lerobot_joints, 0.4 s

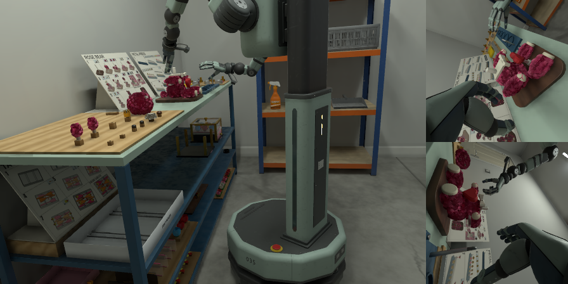R joints 76 39 40 56 -71 -19 -108, 631 -195 899, 81 46 -37, -10 73 67, 81, tips 13 -11 103, 18 89 104, 3 89 105, -11 90 102. L joints 141 -7 -1 111 -16 13 -43, 560 137 947, 27 23 -94, -72 70 -4, 42, tips 12 -12 104, 20 -67 106, 5 -67 105, -9 -34 55. Torso joints 708. Base. Camera -676 1108 1026, 67 -68 -28, -72 -69 -7
{"right_j1.pos": 76.3, "right_j2.pos": 38.9, "right_j3.pos": 40.2, "right_j4.pos": 55.7, "right_j5.pos": -70.7, "right_j6.pos": -18.7, "right_j7.pos": -108.0, "right_grip.pos": 100, "right_thumb_x.pos": 12.6, "right_thumb_y.pos": -10.7, "right_thumb_z.pos": 103.2, "right_index_x.pos": 17.7, "right_index_y.pos": 89.3, "right_index_z.pos": 104.2, "right_middle_x.pos": 3.0, "right_middle_y.pos": 89.5, "right_middle_z.pos": 105.4, "right_ring_x.pos": -10.5, "right_ring_y.pos": 89.9, "right_ring_z.pos": 102.2, "left_j1.pos": 141.3, "left_j2.pos": -6.5, "left_j3.pos": -1.2, "left_j4.pos": 110.9, "left_j5.pos": -16.4, "left_j6.pos": 12.6, "left_j7.pos": -42.7, "left_grip.pos": 52, "left_thumb_x.pos": 12.4, "left_thumb_y.pos": -12.2, "left_thumb_z.pos": 104.4, "left_index_x.pos": 20.3, "left_index_y.pos": -66.6, "left_index_z.pos": 105.9, "left_middle_x.pos": 5.3, "left_middle_y.pos": -66.5, "left_middle_z.pos": 105.4, "left_ring_x.pos": -8.5, "left_ring_y.pos": -33.6, "left_ring_z.pos": 54.8, "t1.pos": 708.1, "forward.pos": 0.0, "left.pos": 0.0, "turn_left.pos": 0.0}

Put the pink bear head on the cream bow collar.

{"right_j1.pos": 76.3, "right_j2.pos": 38.9, "right_j3.pos": 40.2, "right_j4.pos": 55.7, "right_j5.pos": -70.6, "right_j6.pos": -18.7, "right_j7.pos": -108.1, "right_grip.pos": 100, "right_thumb_x.pos": 12.5, "right_thumb_y.pos": -10.2, "right_thumb_z.pos": 103.3, "right_index_x.pos": 17.8, "right_index_y.pos": 89.0, "right_index_z.pos": 104.3, "right_middle_x.pos": 2.9, "right_middle_y.pos": 89.7, "right_middle_z.pos": 105.4, "right_ring_x.pos": -10.6, "right_ring_y.pos": 89.9, "right_ring_z.pos": 102.2, "left_j1.pos": 143.5, "left_j2.pos": -4.7, "left_j3.pos": -2.4, "left_j4.pos": 117.2, "left_j5.pos": -10.0, "left_j6.pos": 17.6, "left_j7.pos": -29.8, "left_grip.pos": 52, "left_thumb_x.pos": 12.0, "left_thumb_y.pos": -12.0, "left_thumb_z.pos": 104.4, "left_index_x.pos": 20.2, "left_index_y.pos": -66.6, "left_index_z.pos": 105.9, "left_middle_x.pos": 5.3, "left_middle_y.pos": -66.3, "left_middle_z.pos": 105.4, "left_ring_x.pos": -8.3, "left_ring_y.pos": -33.5, "left_ring_z.pos": 55.6, "t1.pos": 708.2, "forward.pos": 0.0, "left.pos": -0.1, "turn_left.pos": 0.0}
